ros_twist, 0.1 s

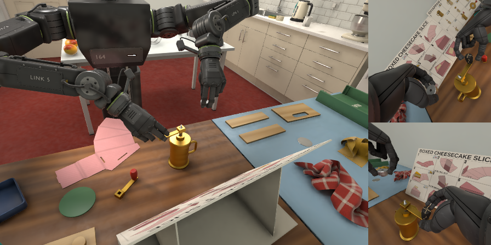R 527 67 956, -17 57 -81, 94 35 5, 32, tips 12 17 105, 20 62 105, 6 61 105, -8 34 56, -18 33 51. L 504 204 1020, 0 0 -100, -98 19 0, 18, tips 13 -24 104, 20 -54 106, 5 -56 105, -9 -34 48, -18 -34 43. Base. Camera 957 -39 1316, -74 30 -59, 33 94 7

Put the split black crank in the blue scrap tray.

right_twist: {linear: {x: 0.000, y: 0.000, z: 0.000}, angular: {x: 0.00, y: 0.00, z: 0.00}}
right_gripper: {position: 0.030}
right_thumb: {thumb_x: -0.001, thumb_y: 0.036, thumb_z: 0.000}
right_index: {index_x: 0.000, index_y: -0.020, index_z: 0.000}
right_middle: {middle_x: 0.000, middle_y: -0.025, middle_z: 0.000}
right_ring: {ring_x: 0.000, ring_y: 0.000, ring_z: 0.000}
right_little: {little_x: 0.000, little_y: 0.000, little_z: 0.000}
left_twist: {linear: {x: 0.000, y: 0.000, z: 0.000}, angular: {x: 0.00, y: 0.00, z: 0.00}}
left_gripper: {position: 0.004}
left_thumb: {thumb_x: 0.000, thumb_y: 0.000, thumb_z: 0.000}
left_index: {index_x: 0.000, index_y: 0.000, index_z: 0.000}
left_middle: {middle_x: 0.000, middle_y: 0.000, middle_z: 0.000}
left_ring: {ring_x: 0.000, ring_y: 0.000, ring_z: 0.000}
left_little: {little_x: 0.000, little_y: 0.000, little_z: 0.000}
cmd_vel: {linear: {x: 0.000, y: 0.000}, angular: {z: 0.00}}
